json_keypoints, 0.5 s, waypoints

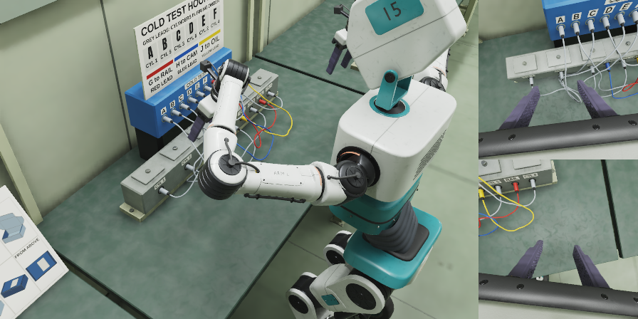R 401 -348 261, 25 -6 -97, -23 -97 0, 64. L 500 252 283, 44 2 -90, 6 -100 1, 81. Base. Camera -230 967 1103, 47 -57 -68, -76 -65 1
{"right": {"points": [371.7, -341.3, 377.0, 411.0, -307.2, 261.0, 391.4, -389.2, 260.9]}, "left": {"points": [447.1, 249.3, 390.3, 503.5, 201.8, 283.1, 497.0, 302.1, 282.4]}, "base": [0.0, 0.0, 0.000]}

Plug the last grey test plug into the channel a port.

{"right": {"points": [372.1, -340.3, 376.8, 412.0, -306.4, 260.8, 392.0, -388.8, 260.8]}, "left": {"points": [368.9, 275.9, 390.0, 418.2, 213.4, 281.2, 420.2, 336.2, 280.8]}}
